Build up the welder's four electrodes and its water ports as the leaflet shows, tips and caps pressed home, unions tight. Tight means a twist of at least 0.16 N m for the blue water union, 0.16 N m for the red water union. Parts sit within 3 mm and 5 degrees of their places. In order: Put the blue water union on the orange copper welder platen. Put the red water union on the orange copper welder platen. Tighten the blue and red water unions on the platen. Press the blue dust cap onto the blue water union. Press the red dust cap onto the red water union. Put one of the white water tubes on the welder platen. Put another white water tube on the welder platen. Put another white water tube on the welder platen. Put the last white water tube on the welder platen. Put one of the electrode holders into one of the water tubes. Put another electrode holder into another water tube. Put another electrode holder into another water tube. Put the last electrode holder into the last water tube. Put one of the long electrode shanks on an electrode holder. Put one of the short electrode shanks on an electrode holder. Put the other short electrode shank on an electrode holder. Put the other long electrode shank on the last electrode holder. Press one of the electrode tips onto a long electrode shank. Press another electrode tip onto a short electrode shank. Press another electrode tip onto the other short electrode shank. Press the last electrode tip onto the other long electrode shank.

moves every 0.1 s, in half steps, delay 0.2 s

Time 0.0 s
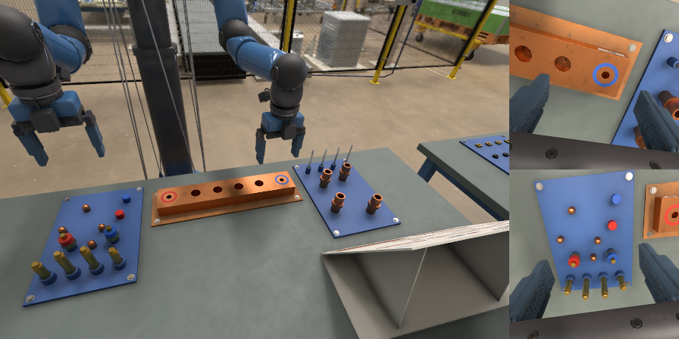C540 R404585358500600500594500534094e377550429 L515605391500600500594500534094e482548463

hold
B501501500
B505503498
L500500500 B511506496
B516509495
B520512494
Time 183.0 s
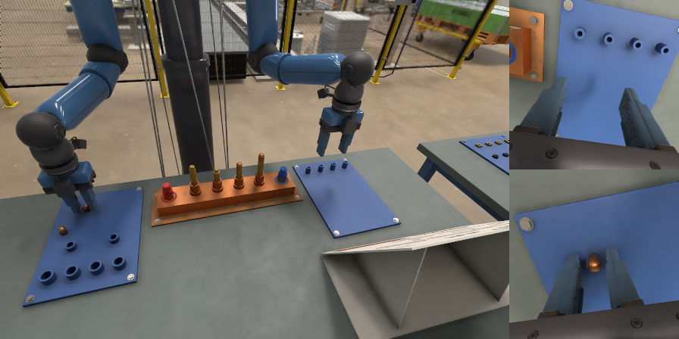C540 R391632362500600500597500526028e393561441 L554605399500600500597500526060e504560460

hold
R501500502500500500478
hold
hold
hold
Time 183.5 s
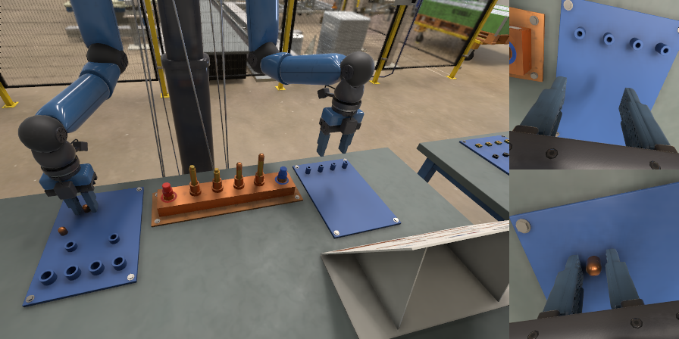C540 R391632362500600500597500526027e393561441 L554605399500600500597500526060e504560460

hold
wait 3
R511484505
R524470510
R548462520
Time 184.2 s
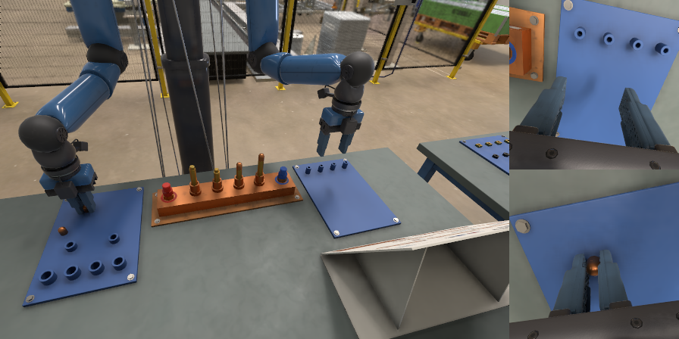C540 R391632362500600500597500526015e393561442 L554605399500600500597500526060e504560460

R569460530
R581464536
R587466537
R588468539
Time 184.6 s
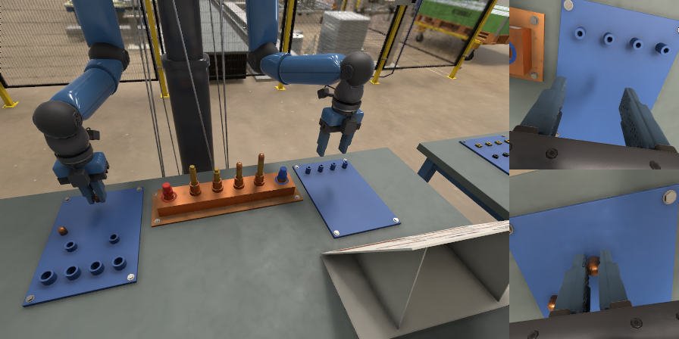C540 R403623367499600500597501526015e392561447 L554605399500600500597500526060e504560460

R590470537
R590472537
R591470536
R592470533
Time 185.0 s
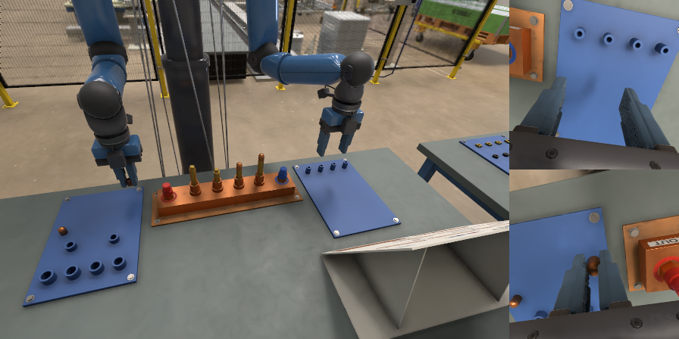C540 R423616376499600499597501526015e390561448 L554605399500600500597500526060e504560460

R592470531
R594470527
R597470520
R597470506
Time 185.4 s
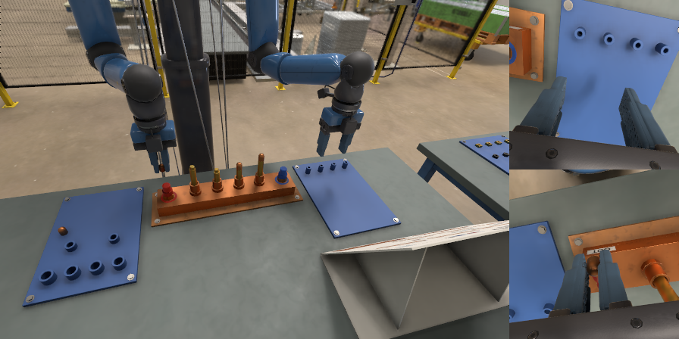C540 R443610383499600499597501526015e392561442 L554605399500600500597500526060e504560460

R595472492
R588476475
R577484463
R554496469
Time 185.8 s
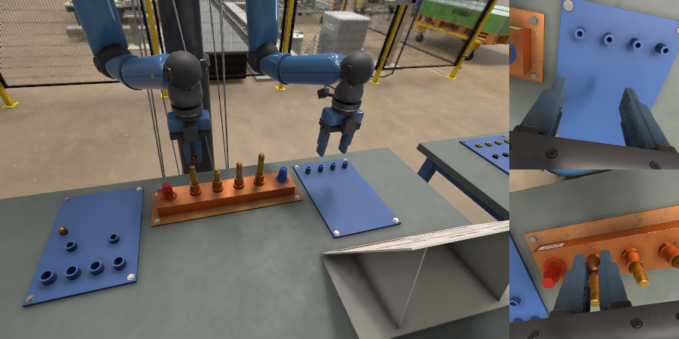C540 R464604383499600500597501526015e406560432 L554605399500600500597500526060e504560460

R532506483
R513506494
R502502499
hold
